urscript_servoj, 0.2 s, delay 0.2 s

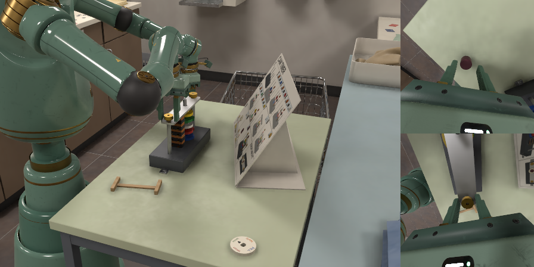R joints 59 42 -71 123 -156 122 151, 359 -159 162, 0 0 -100, 88 -47 0, 35. L joints 61 34 -78 79 92 -93 -99, 496 213 48, 0 0 -100, 14 -99 0, 46. Torso joints 412. Base. Camera 189 -1278 662, 20 87 -44, 97 -23 0
servoj([1.0352, 0.7313, -1.2397, 2.1438, -2.7304, 2.1286, 2.6305]) # right
rq_move(173) # right
servoj([1.0644, 0.5894, -1.3622, 1.3766, 1.6122, -1.6260, -1.7345]) # left
rq_move(149) # left
set_torso([0.412])
set_base([0.000, 0.000, 0.0000])

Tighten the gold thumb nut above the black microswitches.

servoj([1.1969, 0.7599, -1.4234, 2.1388, -2.5595, 1.9475, 2.0653]) # right
set_base([0.000, 0.000, -0.0003])
